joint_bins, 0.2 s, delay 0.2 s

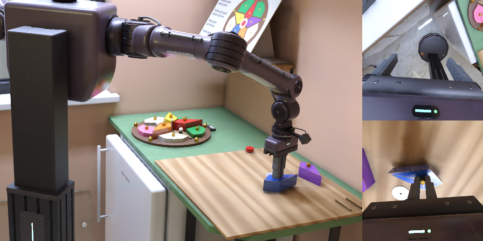R joints 82 115 -109 87 -64 5 3, 172 -659 65, 0 0 -100, -86 52 0, 11. L joints -9 139 43 123 -77 53 154, 358 216 415, 0 0 -100, 0 -100 0, 110. Torso joints 841. Base. Camera -1447 -763 755, 92 24 -32, 27 -96 5

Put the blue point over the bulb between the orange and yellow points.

125 129 132 129 126 129 95 1 129 129 128 127 127 129 127 255 126 128 128 128
